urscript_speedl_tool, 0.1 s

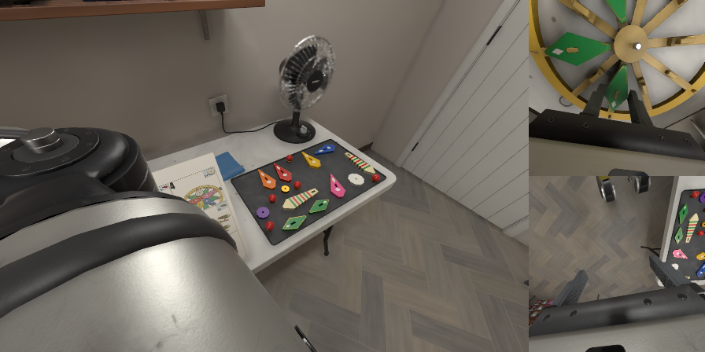R 338 130 56, 0 100 0, -66 0 75, 110. L -567 500 294, -1 100 0, 91 0 -41, 41. Base. Head 49 46. Camera 1269, 0 72 70, 100 0 0

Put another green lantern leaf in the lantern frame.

speedl(in_tool([0.000, 0.000, 0.000, 0.00, 0.00, 0.00]), a=5) # right
rq_move(0) # right
speedl(in_tool([0.000, 0.000, 0.000, 0.00, 0.00, 0.00]), a=5) # left
rq_move(184) # left
set_base([0.000, 0.000, 0.00])
set_head([0.00, 0.00])
